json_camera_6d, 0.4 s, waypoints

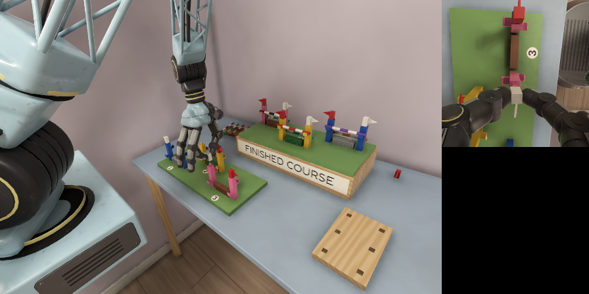R -43 18 754, 19 91 37, -73 38 -57, 9, tips 0 -16 176, 30 94 176, 0 16 178, -30 95 176. Base. Camera 544, -12 -86 -50
{"arm": {"position": [-0.043, 0.018, 0.754], "rotation": [0.660, 0.159, -0.734, -0.727, 0.383, -0.570], "gripper": 0.009, "thumb": [0.000, -0.016, 0.176], "index": [0.030, 0.094, 0.176], "middle": [0.000, 0.016, 0.178], "ring": [-0.030, 0.095, 0.176]}, "base": [0.000, 0.000, 0.000]}

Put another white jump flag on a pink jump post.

{"arm": {"position": [-0.042, 0.024, 0.755], "rotation": [0.658, 0.156, -0.736, -0.728, 0.381, -0.570], "gripper": 0.000, "thumb": [0.000, -0.008, 0.173], "index": [0.030, 0.094, 0.177], "middle": [0.000, 0.003, 0.173], "ring": [-0.030, 0.094, 0.176]}, "base": [0.000, 0.000, 0.000]}
